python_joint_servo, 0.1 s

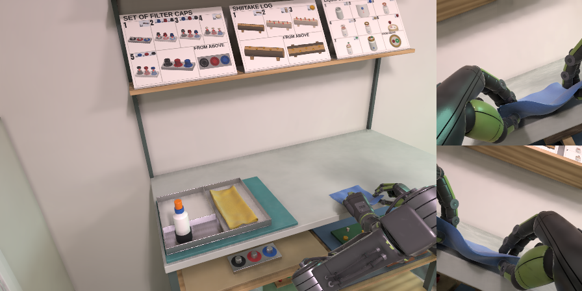R joints -6 36 -42 122 -72 -33 105, 421 -86 24, 75 38 -54, 59 0 81, 5, tips 16 38 123, 23 58 125, 6 59 124, -10 40 65, -21 39 58. L joints 26 37 -77 123 -50 -60 101, 422 19 24, 65 -40 -65, -70 1 -71, 2, tips 16 -41 122, 23 -57 124, 6 -58 124, -10 -40 64, -21 -39 58. Torso joints 409. Base. Camera -248 731 699, 88 -26 -41, -32 -94 -9
right.servo_j([-0.107, 0.632, -0.738, 2.132, -1.260, -0.580, 1.834])
right.gripper.move(0.005)
right.move_thumb(0.016, 0.038, 0.123)
right.move_index(0.023, 0.058, 0.125)
right.move_middle(0.006, 0.059, 0.124)
right.move_ring(-0.010, 0.040, 0.065)
right.move_little(-0.021, 0.039, 0.058)
left.servo_j([0.450, 0.653, -1.345, 2.152, -0.873, -1.052, 1.768])
left.gripper.move(0.002)
left.move_thumb(0.016, -0.041, 0.122)
left.move_index(0.023, -0.057, 0.124)
left.move_middle(0.006, -0.058, 0.124)
left.move_ring(-0.010, -0.040, 0.064)
left.move_little(-0.021, -0.039, 0.058)
torso.move(0.409)
base.move(0.000, 0.000, 0.000)

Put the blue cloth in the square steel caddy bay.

right.servo_j([-0.107, 0.631, -0.738, 2.131, -1.262, -0.580, 1.835])
right.gripper.move(0.000)
right.move_thumb(0.017, 0.050, 0.119)
right.move_index(0.022, 0.052, 0.123)
right.move_middle(0.006, 0.052, 0.122)
right.move_ring(-0.010, 0.041, 0.062)
right.move_little(-0.021, 0.039, 0.055)
left.gripper.move(0.000)
left.move_thumb(0.016, -0.047, 0.120)
left.move_index(0.023, -0.053, 0.123)
left.move_middle(0.006, -0.054, 0.123)
left.move_ring(-0.010, -0.040, 0.061)
left.move_little(-0.021, -0.039, 0.056)
